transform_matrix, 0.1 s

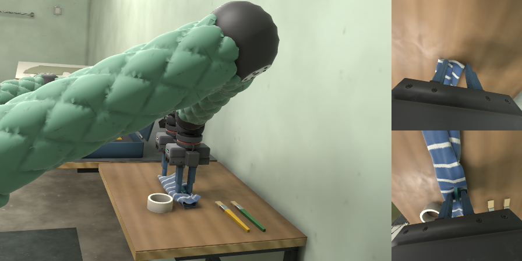R 698 173 32, 0 0 -100, 100 -6 0, 21. L 727 325 19, 0 0 -100, 99 -11 0, 40. Camera 215 -846 476, 43 87 -24, 90 -41 11
right matrix: 0.060 0.998 0.002 0.698 0.998 -0.060 -0.002 0.173 -0.002 0.002 -1.000 0.032; gripper: 0.021
left matrix: 0.112 0.994 0.001 0.727 0.994 -0.112 0.002 0.325 0.002 0.001 -1.000 0.019; gripper: 0.040

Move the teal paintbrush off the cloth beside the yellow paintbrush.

right matrix: 0.060 0.998 0.002 0.699 0.998 -0.060 -0.001 0.173 -0.001 0.002 -1.000 0.030
left matrix: 0.112 0.994 0.002 0.727 0.994 -0.112 0.002 0.325 0.002 0.001 -1.000 0.016
